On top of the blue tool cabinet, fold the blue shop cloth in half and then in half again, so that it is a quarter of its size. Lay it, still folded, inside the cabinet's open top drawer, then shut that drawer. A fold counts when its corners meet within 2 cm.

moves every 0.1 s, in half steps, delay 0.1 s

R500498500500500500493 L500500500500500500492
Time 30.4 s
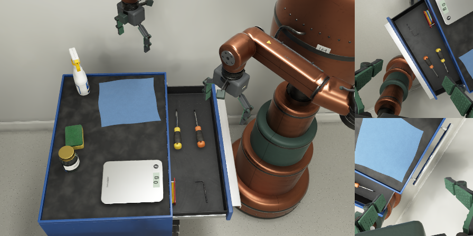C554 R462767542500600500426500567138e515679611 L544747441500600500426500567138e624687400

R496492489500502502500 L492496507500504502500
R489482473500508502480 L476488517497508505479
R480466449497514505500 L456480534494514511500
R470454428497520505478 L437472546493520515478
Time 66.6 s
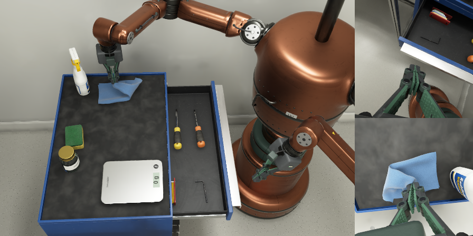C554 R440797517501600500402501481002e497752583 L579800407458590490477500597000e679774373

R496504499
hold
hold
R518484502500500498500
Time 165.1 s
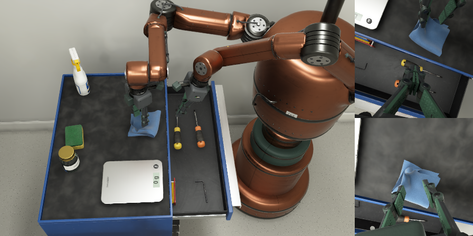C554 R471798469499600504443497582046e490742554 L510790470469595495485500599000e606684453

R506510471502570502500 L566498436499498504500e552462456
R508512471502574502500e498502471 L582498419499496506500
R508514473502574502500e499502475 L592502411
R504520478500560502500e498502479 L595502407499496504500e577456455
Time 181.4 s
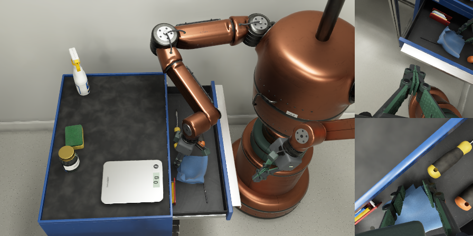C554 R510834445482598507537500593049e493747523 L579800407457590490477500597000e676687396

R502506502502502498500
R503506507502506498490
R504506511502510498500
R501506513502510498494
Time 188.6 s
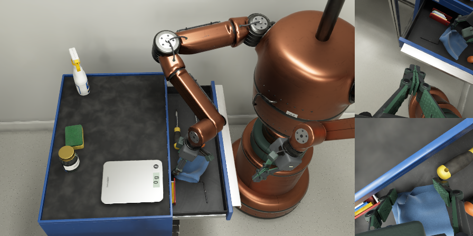C554 R509836441472596509527499596095e495749516 L578800407457590490477500597000e676686397

R513456497
R513458497
R509464498
R507478497
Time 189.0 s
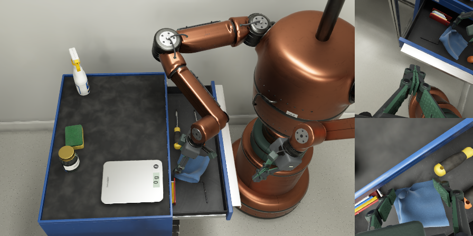C554 R511829441472595509527498596095e495746515 L578800407457590490477500597000e676686397

hold
hold
hold
R511508498498498500510
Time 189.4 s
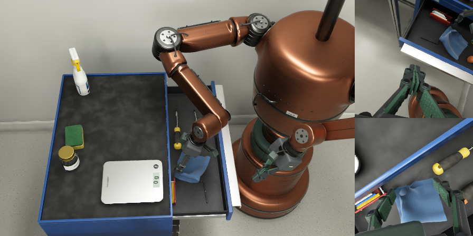C554 R512826440472595510527498596095e495745515 L578800407457590490477500597000e676686397

R519518498496496499512
R516528499
R505530503
R497528504e500510498
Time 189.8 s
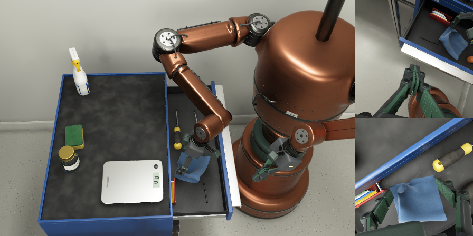C554 R514829440472596508525500597107e495746514 L579800407457590490477500597000e676686397

R493528505
R493526503
R493522503
R496518501
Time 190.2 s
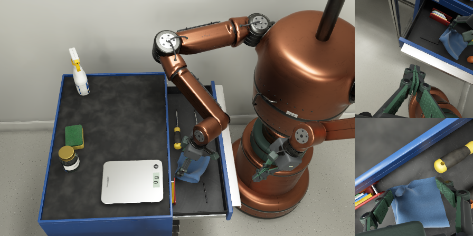C554 R513834441472596508525500597107e495748515 L578800407457590490477500597000e676686397

R496514501
R498510502
hold
hold
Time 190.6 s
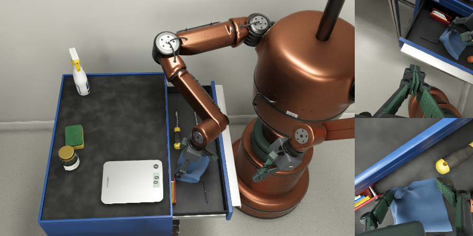C554 R512836441472596507525500597107e495750515 L578800407457590490477500597000e676686397

R500504502498500500500
R500504502498500502496
R501504504
R501502504498500502490
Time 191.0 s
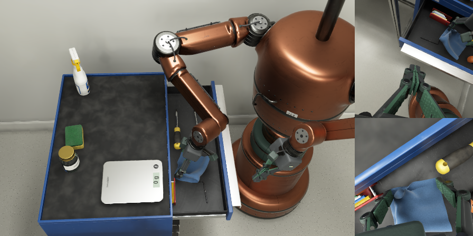C554 R512836441472596507525501597107e495750515 L579800407457590490477500597000e676686397

R501504504
R501504504498502500494
R501504506
R501504506498500502494
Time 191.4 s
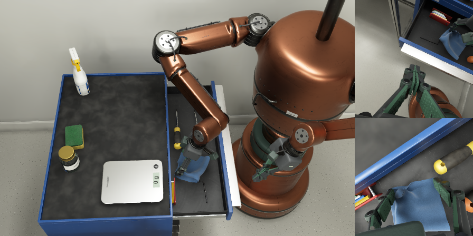C554 R513836442472596507525500597096e495750516 L579800407457590490477500597000e676686397

R503504507
R503504507
hold
hold
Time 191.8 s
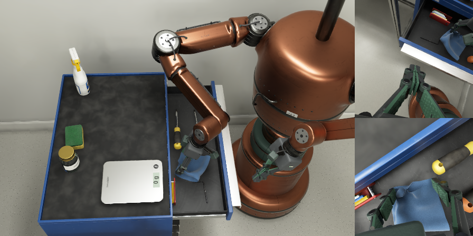C554 R513836443471596507525501597091e494750516 L579800407457590490477500597000e676686397

hold
hold
hold
R500502502494500501500
R500500502487502501503
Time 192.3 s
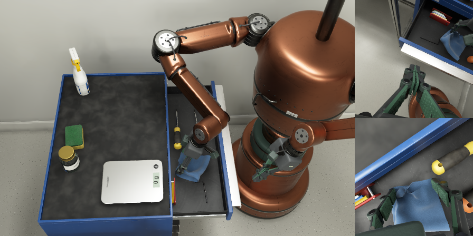C554 R513836443471596507525501597091e494750517 L579800407457590490477500597000e676686397

R499498504481504504500
R499496504476508507507
R498494502476510507500
R494496499478512506500
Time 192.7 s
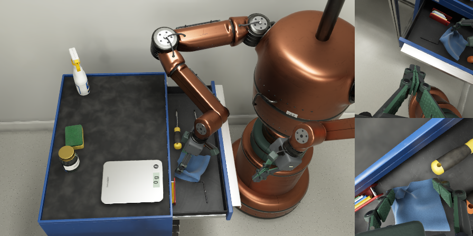C554 R513835443469595498528512595099e493750521 L578800407457590490477500597000e676686397

R495498497485510505500
R496502499491506502500
hold
hold
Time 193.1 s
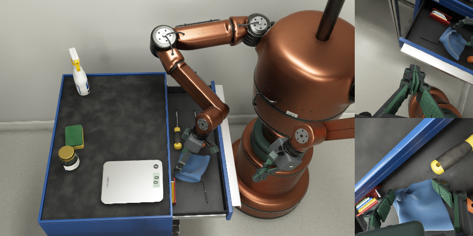C554 R512834443467594492532519593099e492751525 L578800407457590490477500597000e676686397

hold
R497508495509500498505
R496512491520502494508
R496514489524502491500e513494450
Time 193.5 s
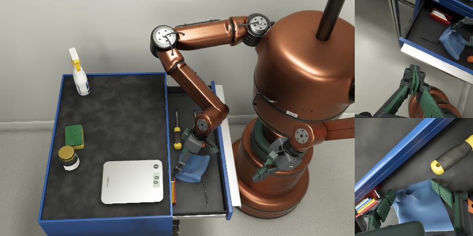C554 R512835443467594494532517593102e492751524 L579800407457590490477500597000e676686397

R498512491524502491500e515492448
R499508496524500491500
R499502496522500492496
R496496497524498493500
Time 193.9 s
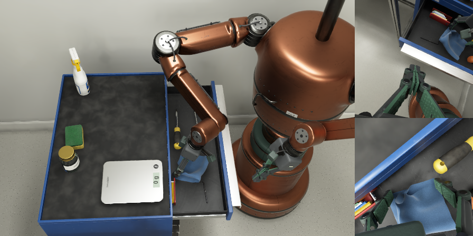C554 R511836441473596509533500594108e495750516 L578800407457590490477500597000e676686397

R495492495524496491490
R493492492524488491488
R489494492520480494483
R489500492515476497500
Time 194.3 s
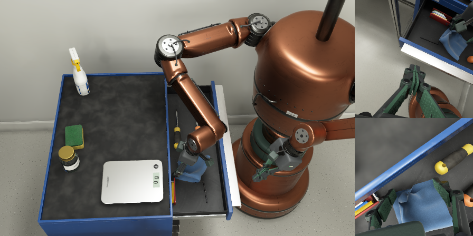C554 R510834440476595520529487595092e497749509 L579800407457590490477500597000e676686397

R489502492509474498500
R493504494504482499500
hold
hold
